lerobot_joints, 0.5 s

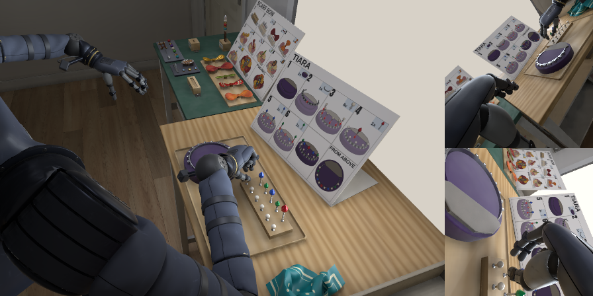R joints 23 27 -47 108 -8 -62 18, 565 -120 69, 45 -29 -85, 81 53 25, 16, tips 15 31 125, 24 62 125, 6 62 125, -10 40 66, -21 39 60. L joints 58 69 -72 75 142 -57 -86, 547 365 145, 15 -31 -94, -41 84 -35, 96, tips 15 12 123, 21 -106 124, 4 -106 125, -13 -107 122, -28 -104 102. Torso joints 772. Base. Camera 7 -477 738, 59 47 -66, 63 -78 1
{"right_j1.pos": 22.5, "right_j2.pos": 27.0, "right_j3.pos": -46.9, "right_j4.pos": 108.2, "right_j5.pos": -7.7, "right_j6.pos": -61.9, "right_j7.pos": 18.0, "right_grip.pos": 16, "right_thumb_x.pos": 14.9, "right_thumb_y.pos": 31.2, "right_thumb_z.pos": 124.5, "right_index_x.pos": 23.9, "right_index_y.pos": 62.1, "right_index_z.pos": 125.3, "right_middle_x.pos": 6.4, "right_middle_y.pos": 61.9, "right_middle_z.pos": 125.2, "right_ring_x.pos": -9.5, "right_ring_y.pos": 39.9, "right_ring_z.pos": 66.4, "right_little_x.pos": -21.3, "right_little_y.pos": 39.2, "right_little_z.pos": 59.7, "left_j1.pos": 58.1, "left_j2.pos": 69.0, "left_j3.pos": -71.8, "left_j4.pos": 74.7, "left_j5.pos": 142.3, "left_j6.pos": -56.9, "left_j7.pos": -85.7, "left_grip.pos": 100, "left_thumb_x.pos": 15.0, "left_thumb_y.pos": 12.0, "left_thumb_z.pos": 123.1, "left_index_x.pos": 21.1, "left_index_y.pos": -105.7, "left_index_z.pos": 124.2, "left_middle_x.pos": 4.0, "left_middle_y.pos": -106.2, "left_middle_z.pos": 125.3, "left_ring_x.pos": -12.6, "left_ring_y.pos": -106.9, "left_ring_z.pos": 121.5, "left_little_x.pos": -28.2, "left_little_y.pos": -104.4, "left_little_z.pos": 102.2, "t1.pos": 771.7, "forward.pos": 0.0, "left.pos": 0.0, "turn_left.pos": 0.0}

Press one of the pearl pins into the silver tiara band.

{"right_j1.pos": 30.9, "right_j2.pos": 28.4, "right_j3.pos": -43.7, "right_j4.pos": 104.4, "right_j5.pos": 20.8, "right_j6.pos": -68.7, "right_j7.pos": 11.4, "right_grip.pos": 16, "right_thumb_x.pos": 15.0, "right_thumb_y.pos": 30.9, "right_thumb_z.pos": 124.5, "right_index_x.pos": 23.2, "right_index_y.pos": 61.1, "right_index_z.pos": 124.8, "right_middle_x.pos": 6.4, "right_middle_y.pos": 61.3, "right_middle_z.pos": 124.8, "right_ring_x.pos": -9.5, "right_ring_y.pos": 39.9, "right_ring_z.pos": 66.5, "right_little_x.pos": -20.6, "right_little_y.pos": 39.2, "right_little_z.pos": 59.4, "left_j1.pos": 58.1, "left_j2.pos": 69.1, "left_j3.pos": -71.8, "left_j4.pos": 74.8, "left_j5.pos": 142.2, "left_j6.pos": -56.9, "left_j7.pos": -85.7, "left_grip.pos": 100, "left_thumb_x.pos": 15.0, "left_thumb_y.pos": 11.9, "left_thumb_z.pos": 123.1, "left_index_x.pos": 21.1, "left_index_y.pos": -105.6, "left_index_z.pos": 124.2, "left_middle_x.pos": 4.0, "left_middle_y.pos": -106.2, "left_middle_z.pos": 125.3, "left_ring_x.pos": -12.6, "left_ring_y.pos": -106.9, "left_ring_z.pos": 121.5, "left_little_x.pos": -28.2, "left_little_y.pos": -104.3, "left_little_z.pos": 102.2, "t1.pos": 771.8, "forward.pos": 0.0, "left.pos": 0.0, "turn_left.pos": 0.0}
